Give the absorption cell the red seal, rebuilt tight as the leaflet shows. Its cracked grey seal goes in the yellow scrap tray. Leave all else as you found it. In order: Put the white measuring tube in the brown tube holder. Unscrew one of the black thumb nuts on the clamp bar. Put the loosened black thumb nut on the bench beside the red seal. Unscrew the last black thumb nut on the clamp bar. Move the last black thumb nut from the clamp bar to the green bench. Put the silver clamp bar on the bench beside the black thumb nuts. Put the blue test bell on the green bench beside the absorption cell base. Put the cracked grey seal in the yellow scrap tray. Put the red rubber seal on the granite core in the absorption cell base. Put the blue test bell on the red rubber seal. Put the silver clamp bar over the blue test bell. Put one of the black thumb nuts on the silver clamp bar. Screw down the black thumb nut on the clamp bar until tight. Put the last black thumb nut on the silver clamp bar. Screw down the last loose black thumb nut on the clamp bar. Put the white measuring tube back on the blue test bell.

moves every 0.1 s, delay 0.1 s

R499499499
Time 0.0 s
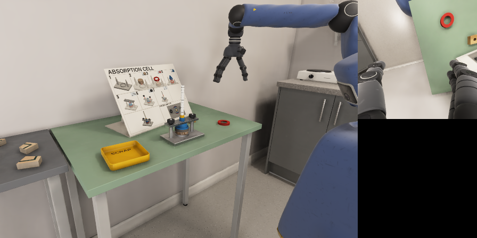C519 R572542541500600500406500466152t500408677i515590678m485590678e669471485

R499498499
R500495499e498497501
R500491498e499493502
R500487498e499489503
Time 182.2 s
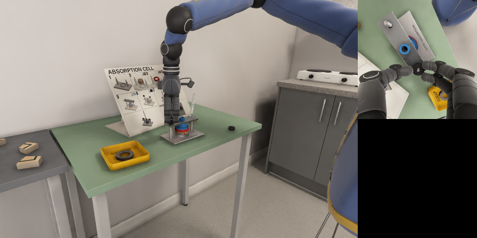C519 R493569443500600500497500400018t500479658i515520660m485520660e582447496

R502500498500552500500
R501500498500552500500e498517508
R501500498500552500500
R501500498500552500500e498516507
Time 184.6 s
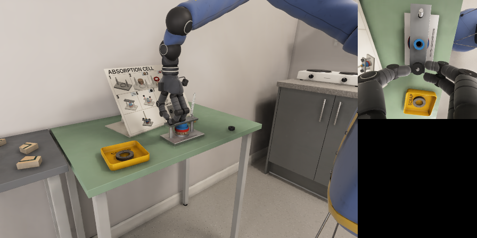C519 R493570443500600500569500427029t500474658i515525660m485525660e582436489

R500499498500448500500e498485485
R499499498500447500500
R501499498500447500500
R501498498500448500500e499485484
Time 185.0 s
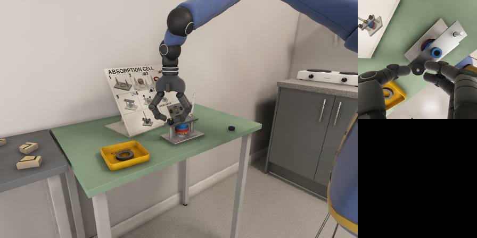C519 R492570443500600500600500495029t500474658i515525660m485525660e581429482

R501498498500448500500
R500498498500448500500e498484481
R500499498500447500500
R501499498500447500500e498485481
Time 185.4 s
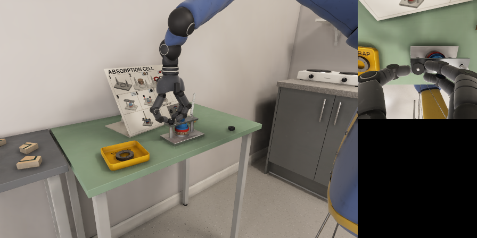C519 R493570442500600500576499565029t500474658i515525660m485525660e581422474

R501499498499448500500
R501499499499448500500e498487480
R501499500500448500500
R502499499500447501500
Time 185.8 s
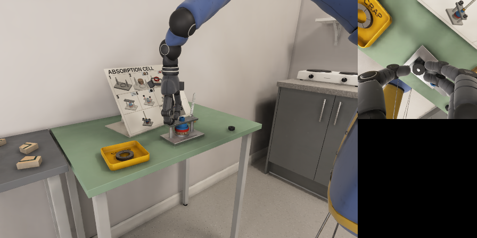C519 R493570442501600500520500598029t500474658i515525660m485525660e580416466

R502499499500446501500
R501499499500456500500t500506500i500492500m500492500
R500499499500475500500i500490500m500490500
R500499499500491500500i500495500m500495500e498504504
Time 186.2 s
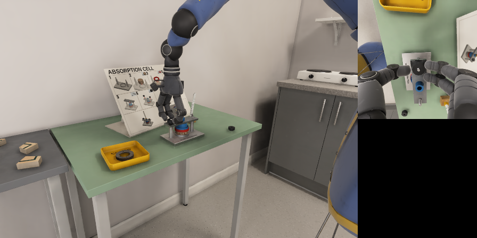C519 R494570442500600500442500581027t500475658i515524660m485524660e580410457

Rt500498500i500499499m500499499
R501500498t500506496i500493496m500494496
Rt500515491i500486492m500487493
Rt500521487i500481489m500482490
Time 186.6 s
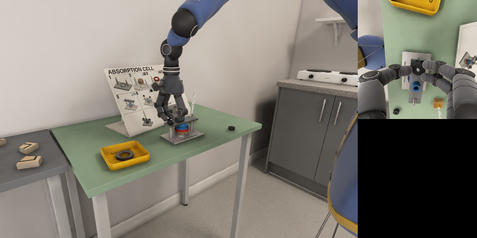C519 R494570442500600500435500576019t500478658i515520660m485519660e580410457

R500500497500511500500t500520488e499513519
R500500497500531500500t500521488i500479489m500480490e501530545
R499500498500546500500e502535550
R499500498500552500500
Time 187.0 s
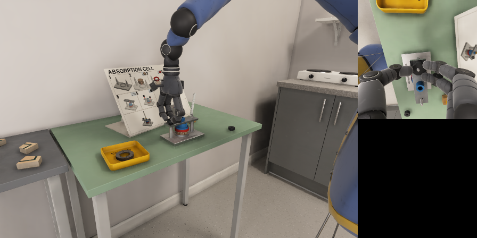C519 R494570442500600500451500587019t500479658i515521661m485520660e581415465

R499500498500553500500
R499501498500553500500
R499501498500553500500e498521520
R499501498500553500500
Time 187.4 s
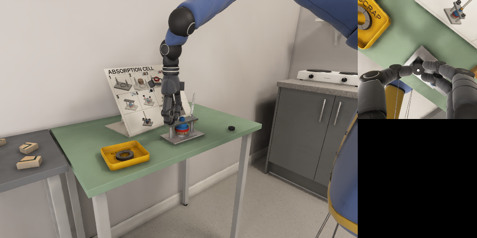C519 R493570442500600500531500595018t500479658i515520661m485519661e581425478

R500501498500553500500
R500501499500553500500e498521518
R500501499500553500500
R500501499500552500500e498520515
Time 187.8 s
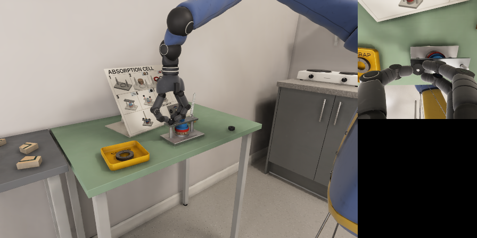C519 R493570442500600500588500548018t500479658i515520661m485519661e581432485

R500501499500553500500
R500501499500553500500
R500501499500553500500e498520513
R501501499500552500500
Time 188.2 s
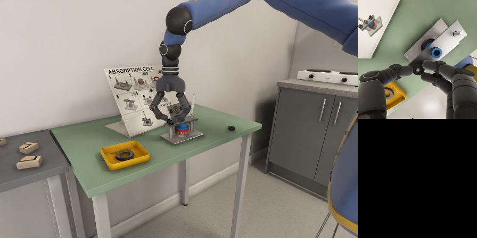C519 R493570443500600500597500475018t500479658i515520661m485519661e582439491

R501501499500552500500
R501501499500553500500e498521512
R501501499500548500500e498510505
R501501499500541500500e499505502
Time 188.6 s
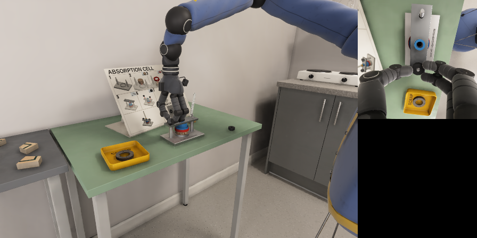C519 R493570443500600500555500417018t500479658i515520661m485519661e582446496

R501501499500535500500
R501501499500533500500
R501501499500533499500
R501501499500533499500e498511505
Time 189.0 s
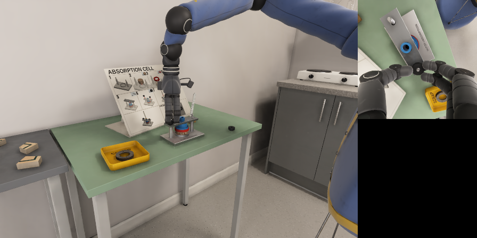C519 R493570443500600500508500400018t500479658i515520661m485519661e582448497

R501501499500532500500
R501501498500532500500e500502501
R501501498500533500500e500495497
R502501498500532500500
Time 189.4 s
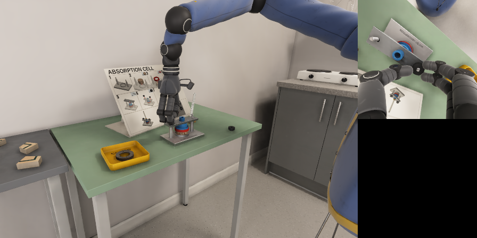C519 R493570443500600500464500407018t500479658i515520661m485519661e582451498

R502501498500532500500
R502501498500533500500e498511505
R501501498500533500500e498502500
R501501497500533500500
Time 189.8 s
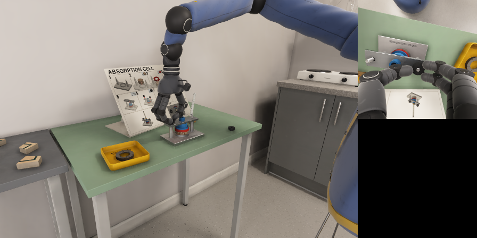C519 R493570443500600500426500432018t500479658i515520661m485519661e582451499

R501501497500533500500e498504500
R501501497500533500500e499494495
R501501497500529500500
R500499499500491500500e499508504
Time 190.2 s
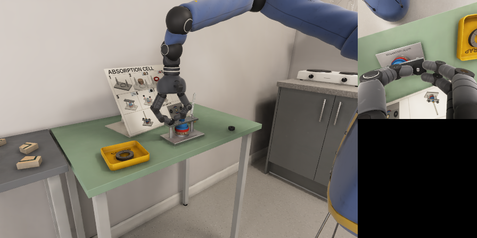C519 R494570443500600500406500466018t500479658i515520661m485519661e582449498

R500499499
hold
Ri500478486m500481488
hold
R500499498
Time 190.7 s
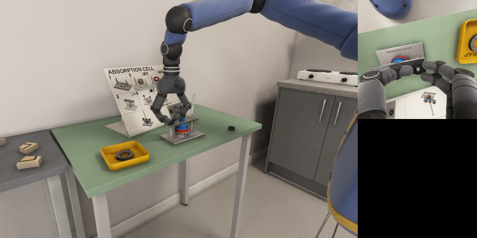C519 R494570443500600500409500459018t500479658i515520662m485518661e582451498

hold
hold
hold
R500499499500500500500
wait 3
Rt500517491i500482489m500484490
R501499498t500507497i500493497m500494497
Rt500499500i500501500m500501500
Rt500498500i500502500m500502500
Rt500496500i500504500m500504500
Rt500495500i500505500m500505500
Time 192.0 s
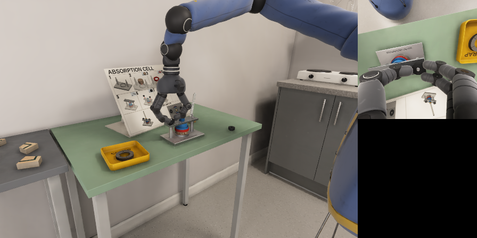C519 R494570443500600499409500459020t500478658i515521662m485520661e582451499

Rt500495500i500505499m500507499
Rm500505499
Ri500501499m500503499
hold
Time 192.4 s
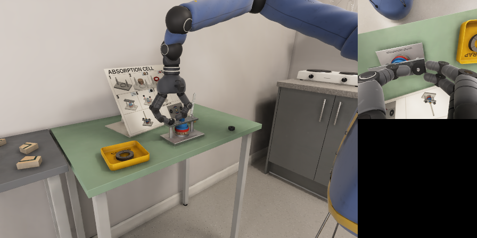C519 R494570443500600499409500459030t500473658i515526661m485525661e582451499

R500498498
R500489498500498500500
R501478499500495500500
R510473503501488500500
R521475507501481500500t500498501i500502500m500502500
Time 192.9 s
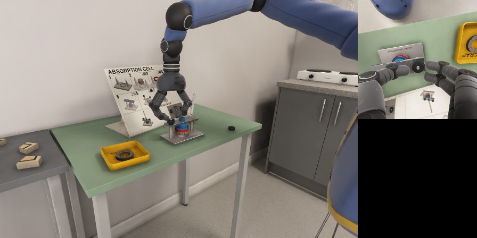C519 R494566443500600499410500456032t500472658i515526661m485526660e583449498

R535485513500474500500e533483514
R545494518500470500500t500498500e541487520
R551499521500468499500e544492523
R553500521500468499500e547494523
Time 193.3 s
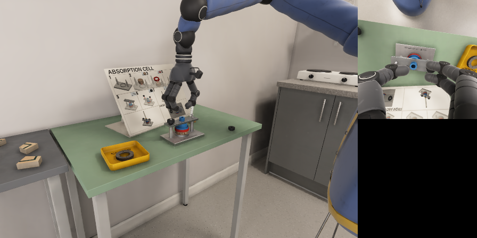C519 R507559448499600500431500428035t500470659i515528661m485528660e596441503

R552500522500468499500i500500499e548495522
R551500522500468499500e548496520
R549498521500468499500e549497518
R550497521500468499500e551498516
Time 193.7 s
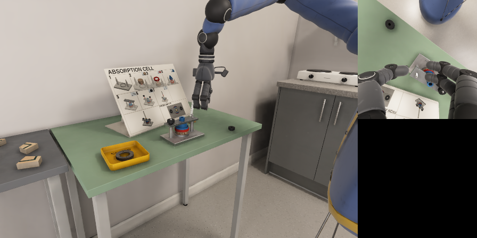C519 R528560458499600500471500404036t500470658i515528660m485528660e617438512

R550498521501468499500e552500516
R550501520501468499500e551502515
R545510518500469499500e544509514
R537521515500470499500e532515514
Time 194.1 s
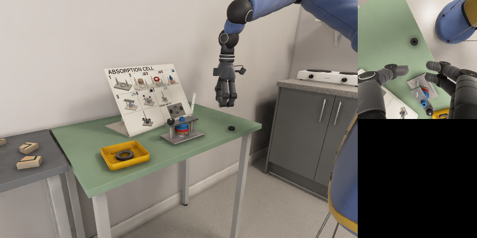C519 R549560467499600500517500402036t500470658i515528660m485528660e639438518

R523534509501470499500e512521513
R511542504501471499500e495524512
R503540500501481499500e488523510
R500530499e490519508
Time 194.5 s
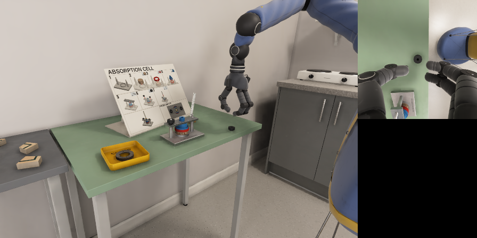C519 R560573472500600500557500418036t500470658i515528660m485528660e646445523

R500517498500499500500e495513505
R501506498
hold
hold
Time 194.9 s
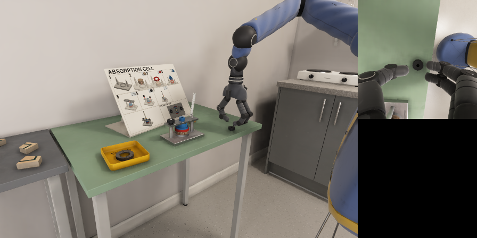C519 R560582472500600500562500422036t500470658i515528660m485528660e642450525

hold
hold
R499499499
R499498500
hold
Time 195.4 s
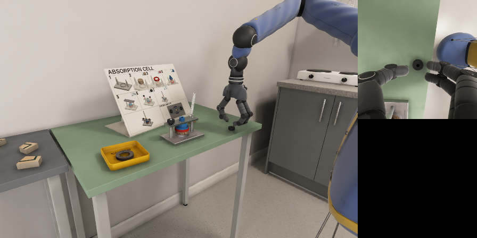C519 R560582472500600500562500422036t500470658i515528660m485528660e642450525

hold
hold
R500506498
R500513497
R501515497
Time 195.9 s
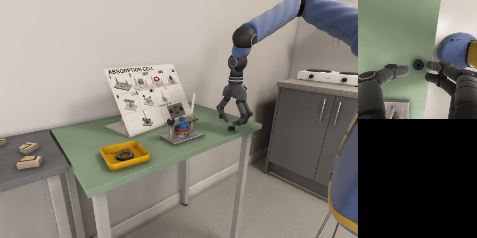C519 R560582472500600500562500422036t500470658i515528660m485528660e642450525

R501511498
R501506498
hold
hold
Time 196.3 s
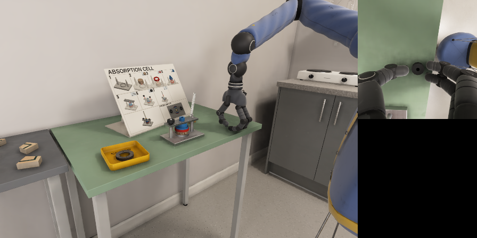C519 R560588471500600500562500422036t500470658i515528660m485528660e640454527

Rt500504500i500496500m500495500
R500499499t500512500i500488500m500488500
R500500499
Rt500501499i500499499m500498499
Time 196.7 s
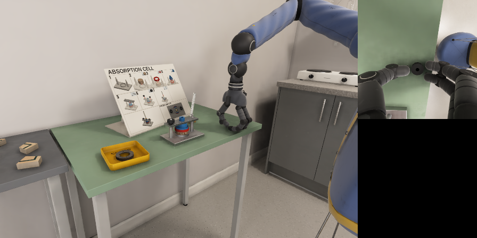C519 R560588471500600500562500422028t500474658i515524660m485524660e640454527

Rt500506496i500495497m500495496
Rt500515491i500488493m500488493
Rt500516492i500487494m500487494
Rt500514493
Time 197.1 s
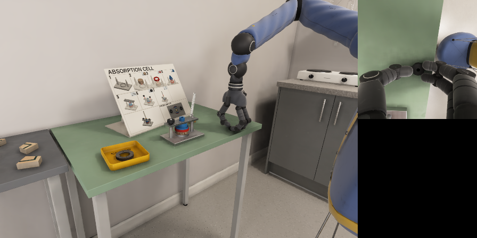C519 R560588471500600500562500422018t500479657i515520659m485519659e640454527

R500500498
hold
Rt500516491i500485493m500485493
Rt500518490i500483492m500484492
Rt500520488i500482491m500482491
R500498499m500482490
R500488499i500482490e505492498
R500474499
R500459498
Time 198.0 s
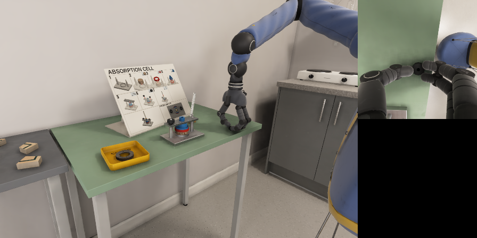C519 R560587471500600500562500422017t500480658i515520660m485519660e640453526

R500452498501497500500e520476492
R498456499501484500500e516475490
R494464499500468499500e508479490
R488471498500457499500e500482490
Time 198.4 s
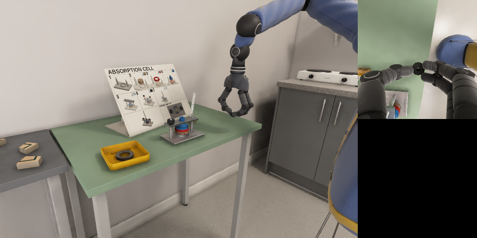C519 R560569471499600501569501428017t500480658i515520660m485519660e647443522

R482475495500453499500e492483489
R477481493500450500500e484486489
R473489491500449500500e477488489
R471495490500449500500e473491489
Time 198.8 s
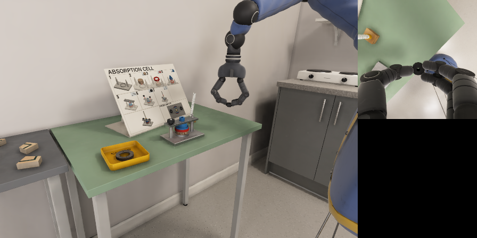C519 R553559470500600500599500485017t500480658i515520660m485519660e643435517

R470498490501448500500e471493489
R470499490500448501500e472494488
R470499489500449501500e472493487
R470500489500449500500e472494487
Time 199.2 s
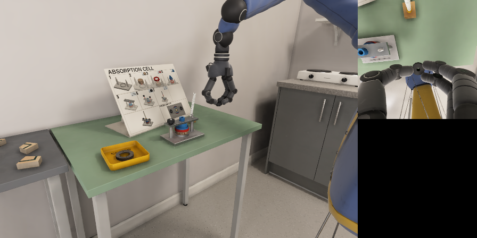C519 R541558466500600500583500556017t500480658i515520660m485519660e631430512

R469500490500449501500e472494485
R469500491500448501500
R470498491500449501500
R470499491500449500500e473493482
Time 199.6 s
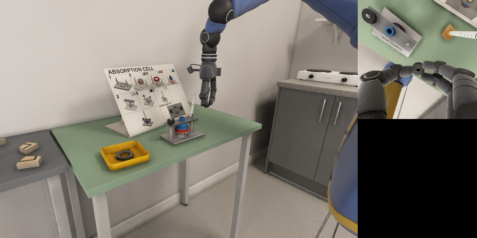C519 R528559463500600500523500597017t500480658i515520660m485519660e619427505

R470501491500452500500e473493481
R478508492500468501500
R488516495500487501500t500519489m500483491
R496514498
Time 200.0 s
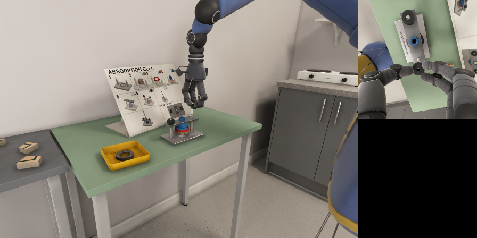C519 R516560459501600500460500592017t500480658i515520660m485519660e607424497

hold
R500499498
hold
hold
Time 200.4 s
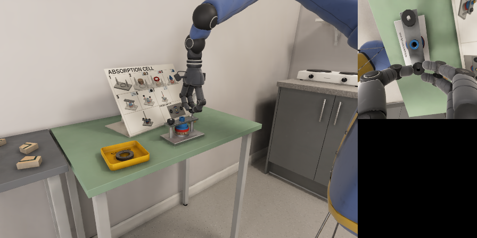C519 R515564459500600500459500591017t500480658i515520660m485519660e605426498

hold
Rt500518489i500483490m500484491
R501500500
R502501500
R501502500
